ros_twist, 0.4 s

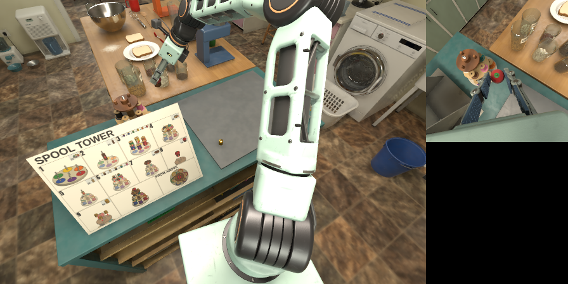R 673 124 233, 28 51 -81, 88 -47 1, 37. Base. Head -18 54. Camera -11 113 696, 56 -18 -81, -30 -95 0

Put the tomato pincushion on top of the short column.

twist: {linear: {x: -0.061, y: 0.215, z: 0.059}, angular: {x: 0.01, y: 0.01, z: 0.51}}
gripper: {position: 0.027}
cmd_vel: {linear: {x: 0.000, y: 0.000}, angular: {z: 0.000}}
head: {pan: 0.00, tilt: 0.00}
